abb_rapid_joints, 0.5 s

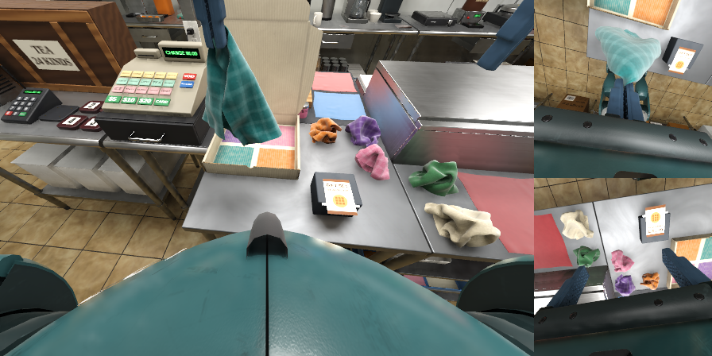R joints -6 129 33 101 -46 102 -150, 349 -330 417, 0 0 -100, 0 100 0, 110. L joints 133 22 -96 84 -50 104 60, 400 69 425, 0 0 -100, -10 -100 0, 3. Torso joints 434. Base. Head 0 52. Camera 105 0 495, 62 0 -79, 0 -100 0
T_ROB_R: MoveAbsJ [-6.3,129.1,33.1,101.0,-46.1,101.7,-150.2], vmax, fine, tool0;
T_ROB_R: g_MoveTo 110.0;
T_ROB_L: MoveAbsJ [133.3,21.6,-96.2,84.4,-50.4,103.7,59.9], vmax, fine, tool0;
T_ROB_L: g_MoveTo 2.5;
Set_torso [434.2];
Set_base [0.0,0.0,0.0];
Set_head [0.0,52.0];

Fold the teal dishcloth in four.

T_ROB_L: MoveAbsJ [134.5,18.1,-95.4,75.1,-50.4,108.7,56.1], vmax, fine, tool0;
T_ROB_L: g_MoveTo 0.0;
Set_base [-0.2,0.0,0.0];
Set_head [-0.1,51.9];
